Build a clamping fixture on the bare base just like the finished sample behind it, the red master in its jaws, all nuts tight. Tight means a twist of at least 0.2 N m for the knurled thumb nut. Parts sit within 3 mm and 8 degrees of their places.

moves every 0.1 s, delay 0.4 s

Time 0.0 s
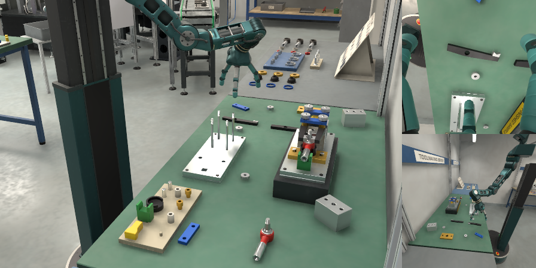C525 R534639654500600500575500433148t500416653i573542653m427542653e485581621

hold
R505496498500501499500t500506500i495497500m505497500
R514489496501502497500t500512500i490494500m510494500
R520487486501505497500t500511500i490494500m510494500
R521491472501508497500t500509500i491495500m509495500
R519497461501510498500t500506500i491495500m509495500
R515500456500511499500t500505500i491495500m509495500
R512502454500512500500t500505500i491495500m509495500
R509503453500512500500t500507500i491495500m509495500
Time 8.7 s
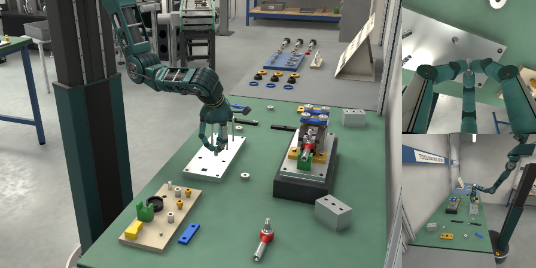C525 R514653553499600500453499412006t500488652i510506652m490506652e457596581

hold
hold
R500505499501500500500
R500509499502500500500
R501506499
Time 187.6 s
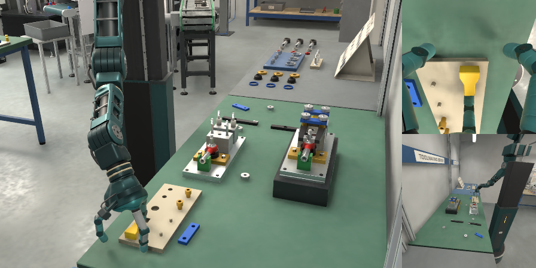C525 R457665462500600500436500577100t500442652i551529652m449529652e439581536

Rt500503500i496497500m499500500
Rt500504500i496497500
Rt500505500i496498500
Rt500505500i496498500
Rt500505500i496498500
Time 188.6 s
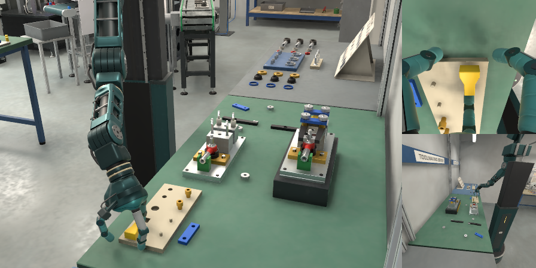C525 R457665462500600500436500577083t500452652i539522652m451528652e439581536

Rt500505500i496498500
Rt500505500i496498500
Rt500505500i496498500
Rt500505500i496498500
Rt500505500i496498500
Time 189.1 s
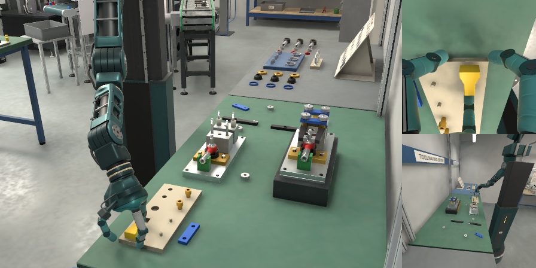C525 R457665462500600500436500577074t500459652i533519652m451528652e439581536

Rt500505500i496498500
Rt500505500i496498500
Rt500505500i496498500
Rt500505500i496498500
Rt500505500i496498500
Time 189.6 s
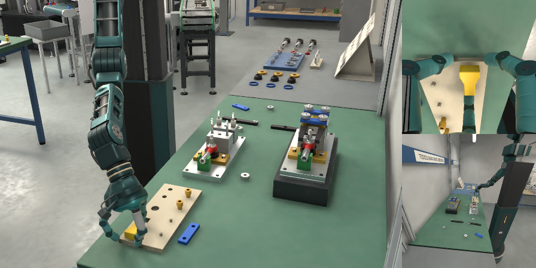C525 R457665462500600500436500577064t500467652i528516652m451528652e439581536

Rt500505500i496498500
Rt500505500i496498500
Rt500505500i496498500
Rt500505500i496498500
Rt500505500i496498500
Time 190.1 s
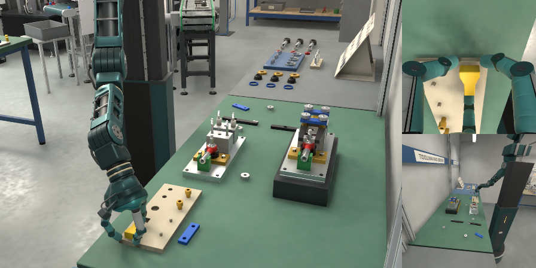C525 R457665462500600500436500577055t500475652i522513652m451528652e439581536

Rt500505500i496497500
Rt500505500i496497500
Rt500500499i496497500
Rt500499500i495497500
Ri495497500
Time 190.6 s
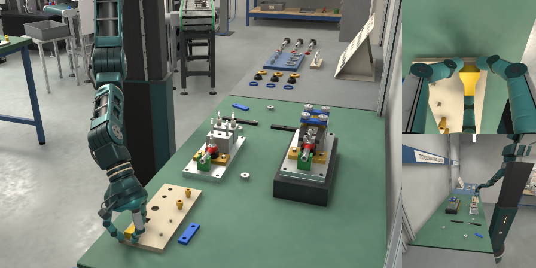C525 R457665462500600500436500577045t500483653i517510653m451528652e439581536

Ri495497499
Ri494497499
Ri494497499m501500500
Ri494497499
Rt500504499i495497497m505497501
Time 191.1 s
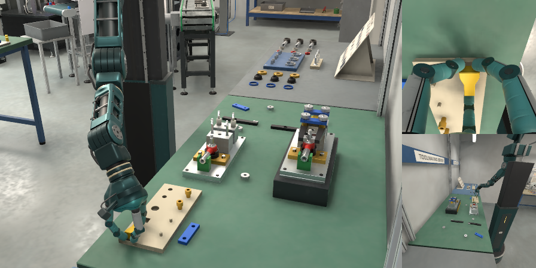C525 R457665462500600500436500577041t500484653i511506653m450529652e439581536

Rt500509496i488493492m514492500
Rt500514493i482490487m522488498
Rt500512493i481489486m523487497
Rt500508496i481489487m524486497
hold
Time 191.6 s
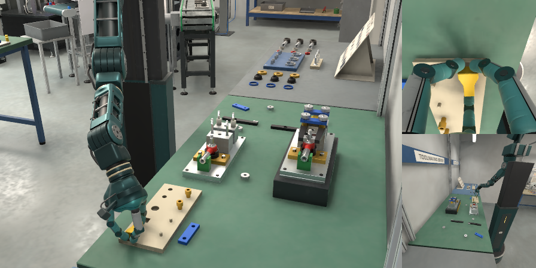C525 R457665462500600500436500577038t500486652i508505653m449529652e439581536

Rt500506497i482490488
Ri482490488
Ri482490488
Ri482491488
R501498501
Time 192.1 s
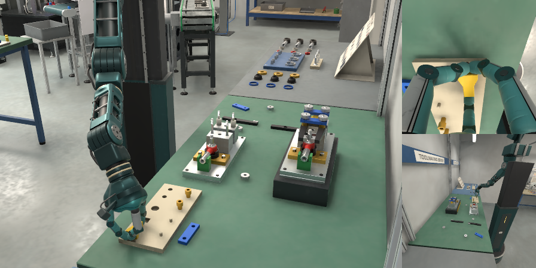C525 R457665462500600500436500577032t500493649i506504652m450529653e438581536

R501490501i482491488m524487497
R501479501i482491488m524487497
R501466501t500507496i482491488m524487497
R500459500i482492488m524487497
R499463500i482492488m524487497
R499473500i482492488m524487497
R499486499i482492488m524487497
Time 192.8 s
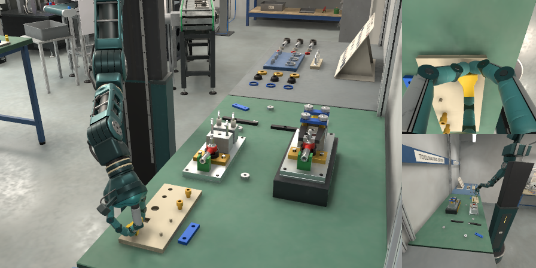C525 R457659462500600500436500577031t500493649i506504652m450529653e438585540

Ri482492488m524487497
Ri482492488m524487497
Ri482492488
R500499500i482492489 B499500501
Ri482492489 B493500509
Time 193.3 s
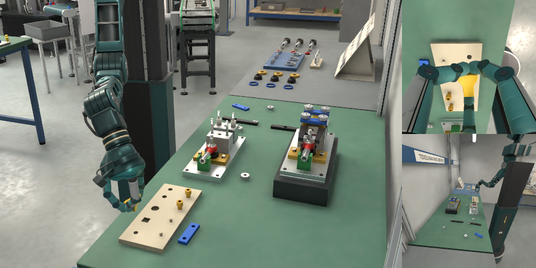C525 R457645462500600500436500577031t500493649i506504652m450529653e438586542

Ri482492489 B481500525
R502499502i482492488 B469499542
R504497505i482492488 B458498556
Ri482493488 B452497563
Ri482493488 B450497565
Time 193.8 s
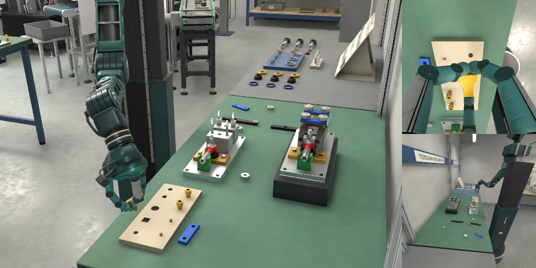C525 R462645466500600500433500575031t500493649i506503652m450529653e441586545

R499499501i482493489 B452497562
Ri482493489 B458498554
Ri482493489 B468499541
R498501497i482493489 B481499525
Ri482493489m523486497 B493500510
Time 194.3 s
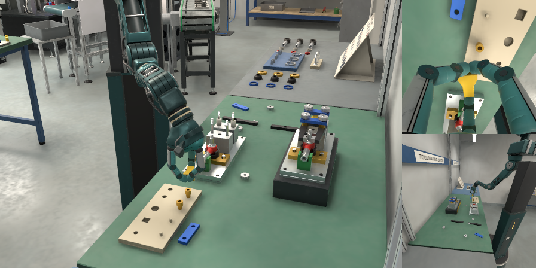C525 R498644503500600500418500557031t500493649i506503652m450529653e458586573

R499502495i482493489
Ri482493489
Ri482493489
Ri482493489
Ri482493489m523486497
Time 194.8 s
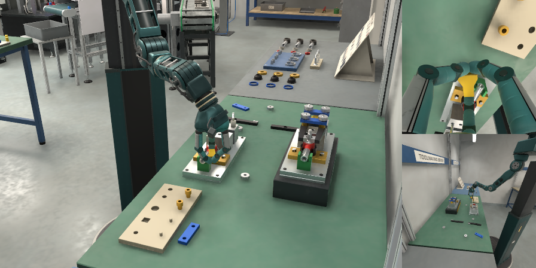C525 R507645517500600500414500550031t500493649i506503652m450529653e462586585

Ri482494489m523486497
Ri482494489m523486497
Ri482494489m523486497
Ri482494489m523486497
R500495501i482494489m523486497
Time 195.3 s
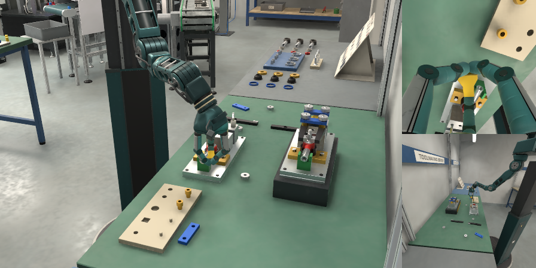C525 R507644517500600500414500550031t500493649i506503652m450529653e462586584

R500483502498500499500i482494489m523485497
R500473504494496497500i482494489m522485497
R500472508486483494500i482494489m522485496
R499477511478471492500i482494489m522485496
R499485512473465493500i482494489m522485496
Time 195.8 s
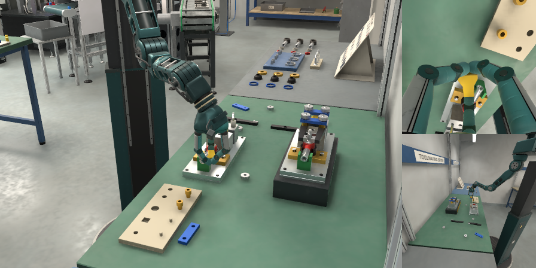C525 R507641517501600499414501550031t500493649i506503652m450529653e462586585

R500491513471462497500i482494489m522485497
R501496513472461502500i482494489m522485497
R502499514474461507500i482494489m522485497
R502501513476461512500i482495489m522485497
R501501512476461516500i482495489m522485497
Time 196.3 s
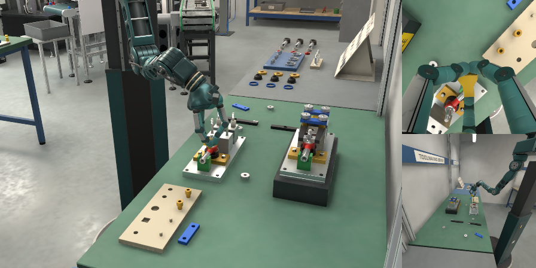C525 R508630521521591464402521496031t500493649i506503652m450529652e452596600

R501501512476462518500i482495489m522485497
R502500512477463520500i482495489m522485497
R502500512478464522500i482495489m522485497
R502500511479465523500i482495489m522485497
R502500511479465525500i482495489m522485497
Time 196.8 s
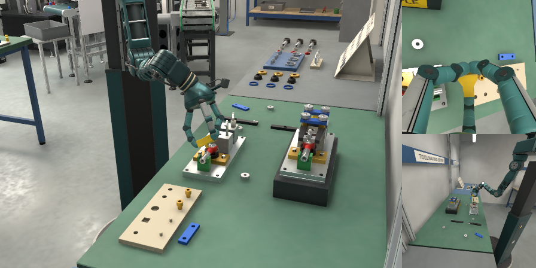C525 R509630528538575445438476425031t500493649i506503652m450529652e450599605

R502500511480465526500i482495489m522485497
R502500511480465527500i482495489m522484497
R502499511480466527500i482495489m522484497
R502499511480466527500i482495489m522484497
R502500511480466527500i482495489m522484497
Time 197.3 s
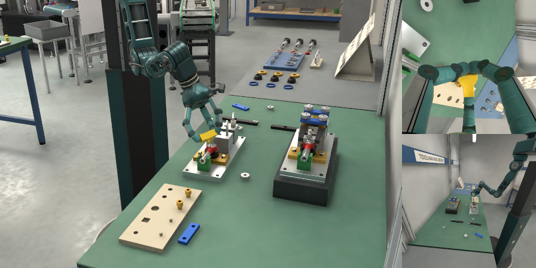C525 R510630534543570443505435424031t500493649i506503652m450529652e453599607

R501500511480465527500i482495490m522484497
R501500511481465527500i482496490m522484497
R501500511481466527500i482496490m522484497
R502500511481465527500i482496489m521484497
R502499511482464527500i482496489m521484497
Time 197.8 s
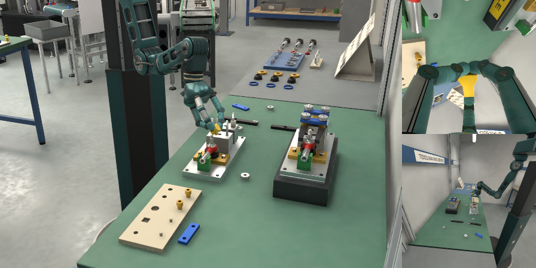C525 R511630540545570445574436479031t500493649i506503652m450529652e455600614

R502499511483464527500i482496489m521484497
R502500511484463526500i482496490m521484497
R501500512486462526500i482496490m521484497
R501499513488462526500i482496490m521484497
R502499513490461525500i482496490m521484497
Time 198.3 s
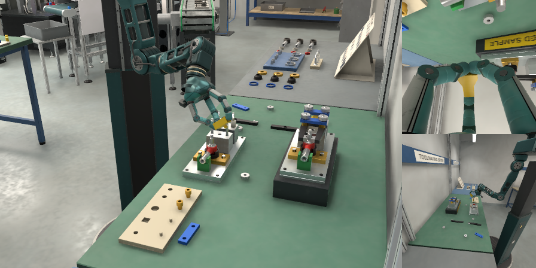C525 R511630546544575450585484551031t500493649i506504652m450529652e450602622

R503500513492460525500i482496490m521484497
R503500514494460524500i482496490m521484497
R502499516497459524500i482496490m521483497
R503499520503461524500i482496490m521483497
R508499532515470525500i482496490m521483497
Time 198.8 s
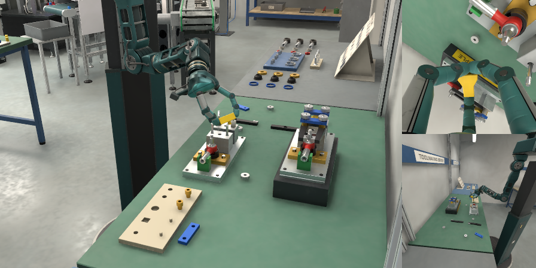C525 R513630553537586464524529593031t500493649i506504652m450529652e444603627

R511500547521479526500i482496490m521483497
R511501558515482519500i482497490m521483497
R509509556508484510500i482497490m521483497
R504527540503489503500i482497490m521483497
R500539522502495501500i482497490m521483497
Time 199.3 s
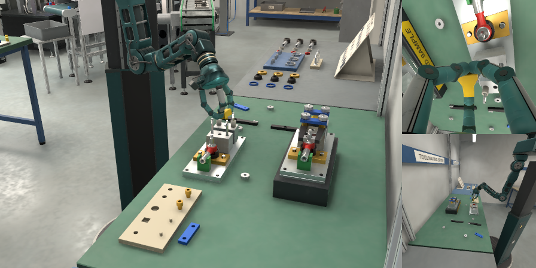C525 R515630570509599495455509589031t500493649i506504652m450529652e452602622

R499534508501498500500i482497490m521483497
R500521501i482497490m521483497
R500510499i482497490m521483497
Rt500504498i485499493m516485498
Rt500503498i487500494m514487498
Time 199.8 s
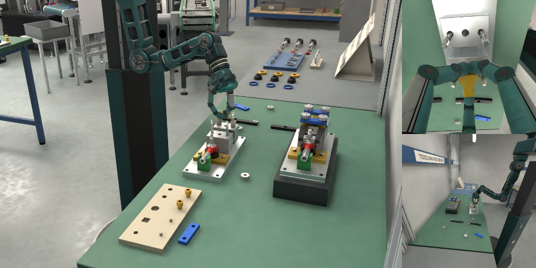C525 R517643588500600502440499580031t500493649i506504652m450529652e448603627

Ri487500494m515486498
Ri487500494m515486498
Ri487500494m515486498
Ri487500494m515486498
Ri487500494m515486498
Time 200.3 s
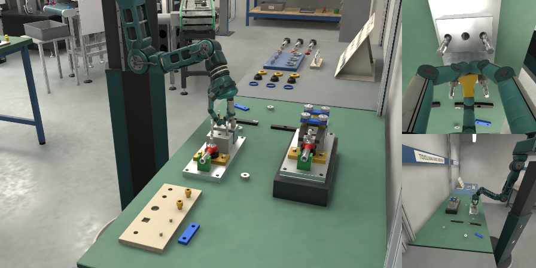C525 R517646588500600502440499580032t500492649i506504652m450529652e447603627

Ri487500494m515485498
Ri487500494m515485498
Ri487500494m515485498
Ri487500494m515485498
R500503499i487500494m515485498
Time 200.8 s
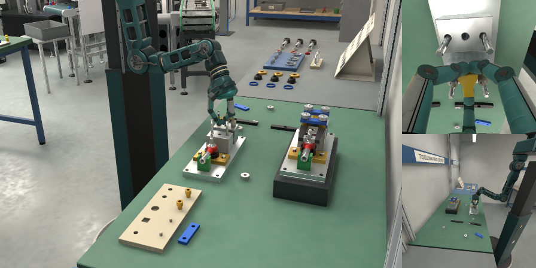C525 R517646588500600502440499580032t500492649i506504652m450529652e447603627

R500507500i487500494m515485498
R499507501i487500494m515485498
Ri487500494m515485498
Ri487500494m515485498
R500500500t500504498i485499493m516484498
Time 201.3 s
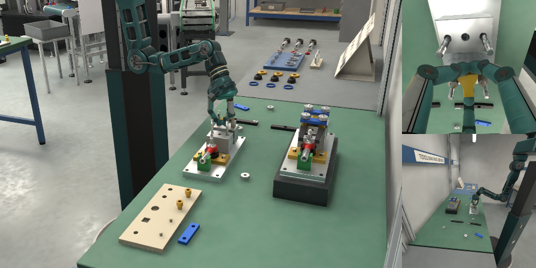C525 R517648588500600502440499580032t500492649i506504652m450529652e447603627

Rt500506497i482498491m519482497
R500503500t500508496i481497489m521481496
R500506500i481497489m521481496
R499506500t500507496i481497489m520481496
Ri481497490m520482497
Ri481498490m520482497
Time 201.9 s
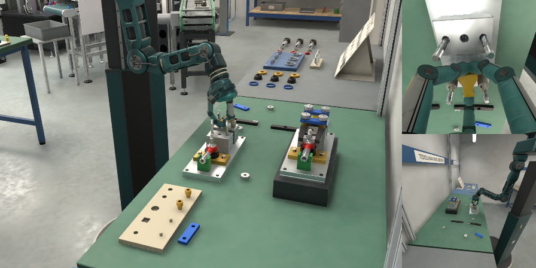C525 R517648588500600502440499580032t500493649i506504652m450529652e447603627

Ri481498490m520481497
Ri481498490m520481497
Ri481498490m520481497
Rt500505498i488497494m513488499
Rt500501499i497500498m503497500
Rt500499500i501500500m499500500
Rt500498500i501501500m499500500
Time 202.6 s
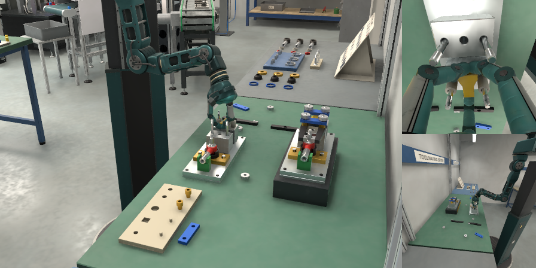C525 R517650588501600502440499580032t500493649i506504652m450529652e446603627

Rt500498500i502501500m499500500
Rt500498500i502501500m499501500
Rt500489501i509505500m495503500
Rt500476503i520512500m490506501
Rt500471503i526515500m487507501
Rt500473502i526515500m486508500
Rt500476500i524514500m489506499
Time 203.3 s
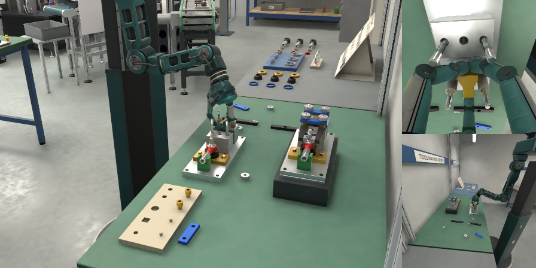C525 R517650588500600502440499580038t500490649i509505652m447531652e446603627

Rt500474499i520511500m494504500
Rt500483500i515509500
Rt500492500i508505500
R500498500t500500501
R500490500t500501500
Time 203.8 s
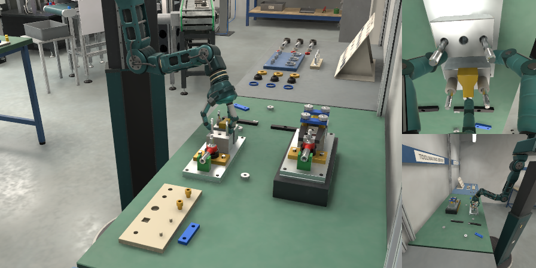C525 R517650588500600502440499580105t500449652i543525652m428541652e446603627

R501482500t500501500
R500479500
R500482500
R500490499
R500497499m501499500
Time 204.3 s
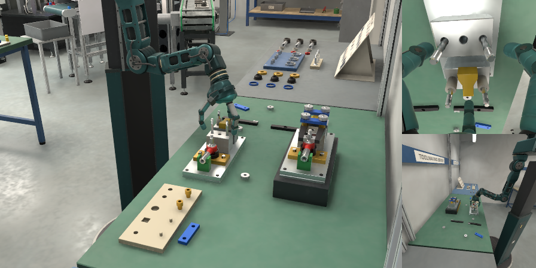C525 R517647588501600502440499580122t500438653i553531652m427542653e447603627

Rm502499500
Rm503498500
Rm504498500
Rm504498500
Rm504498500
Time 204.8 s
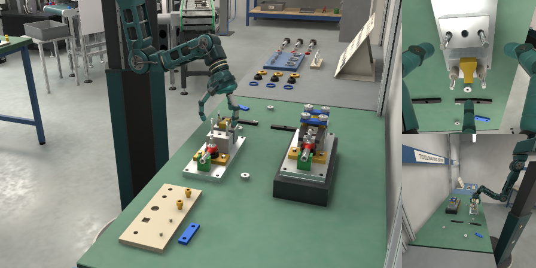C525 R517641588500600502440499580118t500438652i553531652m431540653e448603626

Rm503498500
Rm503498500
Rm503498499
Rm504498499
Rm504498500
Rm504498500
Rm504498500
Rm504498500
Rm504498500
R500498501i498499500
R502487505500499500500t500506500i493496500m506496500
R505477512500496499500t500510500i490494500m510494500
